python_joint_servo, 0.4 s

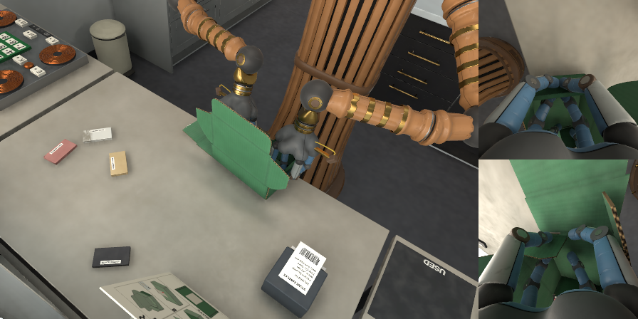R joints 53 56 -110 121 30 -81 -40, 596 -92 37, 40 9 -91, -40 91 -8, 49, tips 0 -30 179, 40 2 180, 2 39 179, -30 0 179. L joints 47 62 -102 116 50 -89 -72, 598 124 58, 18 1 -98, 78 61 15, 9, tips 0 15 178, 12 2 177, -3 -14 177, -15 -2 176. Torso joints 464. Base. Camera 1225 288 871, -56 -29 -78, -56 82 10
right.servo_j([0.924, 0.973, -1.912, 2.119, 0.520, -1.417, -0.702])
right.gripper.move(0.049)
right.move_thumb(0.000, -0.030, 0.179)
right.move_index(0.040, 0.002, 0.180)
right.move_middle(0.002, 0.039, 0.179)
right.move_ring(-0.030, 0.000, 0.179)
left.servo_j([0.825, 1.083, -1.784, 2.019, 0.868, -1.554, -1.253])
left.gripper.move(0.009)
left.move_thumb(0.000, 0.015, 0.178)
left.move_index(0.012, 0.002, 0.177)
left.move_middle(-0.003, -0.014, 0.177)
left.move_ring(-0.015, -0.002, 0.176)
torso.move(0.464)
base.move(0.000, 0.000, 0.000)

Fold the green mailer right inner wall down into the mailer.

right.servo_j([0.925, 1.049, -1.833, 2.245, 0.672, -1.554, -0.723])
right.gripper.move(0.017)
right.move_thumb(0.000, -0.015, 0.172)
right.move_index(0.016, 0.000, 0.169)
right.move_middle(0.000, 0.018, 0.170)
right.move_ring(-0.008, 0.000, 0.169)
left.servo_j([0.824, 1.080, -1.789, 2.011, 0.866, -1.549, -1.256])
left.gripper.move(0.000)
left.move_thumb(-0.001, -0.005, 0.164)
left.move_index(-0.012, -0.009, 0.160)
left.move_middle(0.008, 0.012, 0.159)
left.move_ring(0.010, 0.012, 0.159)
